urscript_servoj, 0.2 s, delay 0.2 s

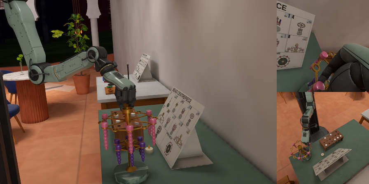R joints 35 10 102 -7 -74 10, 539 -331 265, 2 -2 -100, 70 -72 2, 9, tips 19 34 149, 21 71 150, 8 53 78, -13 51 69. Torso joints 819. Camera 400 -1418 594, 17 96 -23, 98 -19 -5
servoj([0.6145, 0.1676, 1.7855, -0.1221, -1.2931, 0.1788])
rq_move(236)
set_thumb([0.019, 0.034, 0.149])
set_index([0.021, 0.071, 0.150])
set_middle([0.008, 0.053, 0.078])
set_ring([-0.013, 0.051, 0.069])
set_torso([0.819])

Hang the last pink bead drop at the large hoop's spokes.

rq_move(233)
set_thumb([0.020, 0.033, 0.149])
set_index([0.021, 0.073, 0.150])
set_ring([-0.013, 0.050, 0.070])
